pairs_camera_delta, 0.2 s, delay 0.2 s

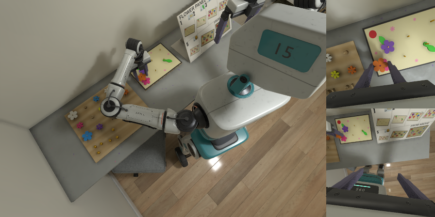R 288 -316 708, 2 35 94, 90 -41 13, 128. L -129 -195 1004, 2 35 93, 84 -52 18, 53. Base. Camera 930, -2 -35 -94

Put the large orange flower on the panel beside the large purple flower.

R: position x=+0 y=+0 z=+0 rotation rx=-0.1 ry=+0.0 rz=+0.0 | L: position x=+67 y=-51 z=+22 rotation rx=+0.3 ry=+4.1 rz=+10.3 grip=-9
